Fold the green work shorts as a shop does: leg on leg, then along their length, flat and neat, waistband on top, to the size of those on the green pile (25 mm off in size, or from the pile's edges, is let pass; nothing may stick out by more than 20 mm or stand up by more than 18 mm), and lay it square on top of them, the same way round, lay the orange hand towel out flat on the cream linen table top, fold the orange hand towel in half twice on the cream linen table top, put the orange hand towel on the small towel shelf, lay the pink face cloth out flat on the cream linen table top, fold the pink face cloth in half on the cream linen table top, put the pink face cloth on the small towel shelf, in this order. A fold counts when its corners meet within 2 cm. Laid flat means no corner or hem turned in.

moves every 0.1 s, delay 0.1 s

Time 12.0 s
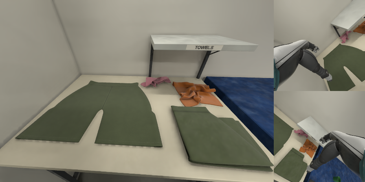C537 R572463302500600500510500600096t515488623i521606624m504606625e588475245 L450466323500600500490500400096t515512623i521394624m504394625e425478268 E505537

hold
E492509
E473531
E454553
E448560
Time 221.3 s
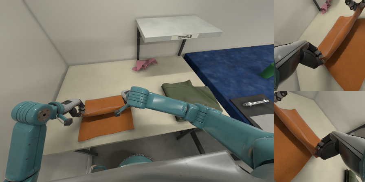C552 R489618317501600498460502592000t516540623i521556625m504554624e569590288 L428618303499600493492493401000t516460623i522444625m504445624e412604224 E492552

R503513480498500499500e503506493 L502513481497500500500
R502512483498500499500e503504494 L502512483497500500500
R502510487e502504494 L502510486497500500500
R501507490 L501507490
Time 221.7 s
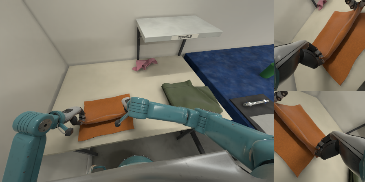C552 R490623309502600496460504591000t516540623i521556625m504554624e570593284 L429623295499599489492489401000t516460623i522444624m504445624e413604215 E492552

R501504495499500500500 L500504495
hold
L500500500
hold
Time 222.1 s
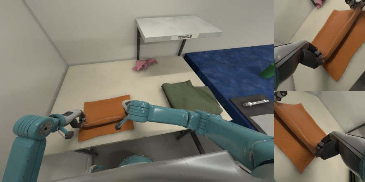C552 R490625307502600495460505591000t516540623i521556625m504554624e571594283 L429625293499599488492488401000t516460623i522444624m504445624e413604212 E492552

hold
R500501499 L501501499
R500503497499501499500 L501503497500499500500
R501506494 L501506494499499500500
R501507492499502499500 L501507492499499500500
R501507491499502500500 L501508491499498500500
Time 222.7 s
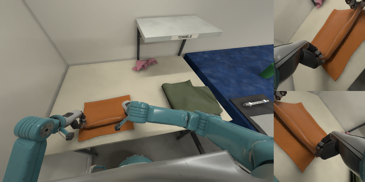C552 R491626306503600494461506592000t516540623i521556625m504554624e570594282 L429626292499599487493487401000t516460623i522444624m504445624e414604210 E492552

R501507491498501500500 L501507491
R501506493499501499500 L501506493499499500500
R500504496499501499500 L501504495
R500502498t501514494
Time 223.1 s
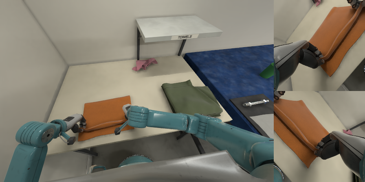C552 R491629302503600492463508593001t516540623i521556625m504554624e570596280 L430629289499599486495486401000t516460623i522444624m504445624e415603206 E492552

R500501499
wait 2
Ri499489496
Rt501514495 L500500500500499500500
Rt500506497i499496498m500502499 Lt501494498i499503499m500498500
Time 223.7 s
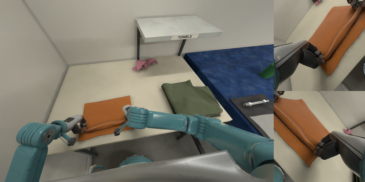C552 R491629302503600492463509593001t516539623i521556625m504554624e570596279 L430629288500599486495486401000t516460623i522444624m504445624e415603205 E492552

Rt499492500i500509500m500512501 Lt500509500i499491500m500488501
Rt499481501i500517500m500516501 Lt500519501i499483501m500483501
Rt499479502i500518501m500518502 Lt500521501i500482501m500483501
Rt500486501m500511500 Li500489501m500490501
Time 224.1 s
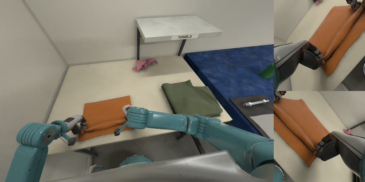C552 R491629302503600492463509593015t515533623i521563625m504564625e570596280 L430629288500599486496486401016t516467623i521436625m504435625e416603205 E492552

Ri500504500m500505500 Lt500506500m500496500
Rt500499500
hold
hold
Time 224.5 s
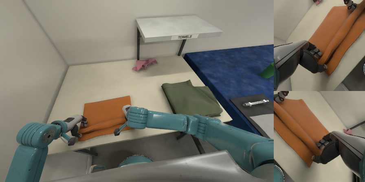C552 R491629302503600492463509593040t515519624i521574625m504575625e570596280 L430629288500599486496486401041t515481624i521425626m504425625e416603205 E492552

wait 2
R500501499500499500500 L501501499
R499501498499497500500 L502501498499500500500
R499501496498496499500 L503500497498500500500
R499501494498495499500 L504500495497500500500
R499501492498493499500 L504500493496501500500
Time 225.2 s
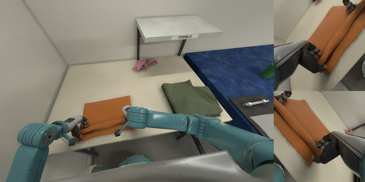C552 R491630300505599490460511591040t515519624i521574625m504575625e570596280 L431630287500599484496484401041t515481624i521425626m504425625e416604205 E492552

R500500490498492499500 L504500491496502501500
R501500489498492499500 L504500490495502501500
R501500489498492499500 L504500489495502500500
R501500488498492499500 L504499489495502500500
